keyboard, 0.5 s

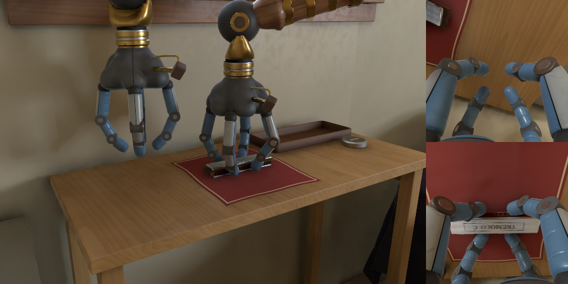R 49 277 762, 0 100 0, -95 0 30, 54, tips 0 -38 179, 37 -2 178, -2 35 178, -37 2 178. L -145 214 708, 0 100 0, 15 0 -99, 44, tips 0 32 179, 32 0 179, 0 -31 179, -32 0 179. Base. Camera 1059, 0 29 96, 100 1 0

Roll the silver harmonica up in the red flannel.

R> r20 z15 thumb 0 -4 0 index 4 1 1 middle 1 5 1 ring -5 -1 1 L> d16 f5 w19
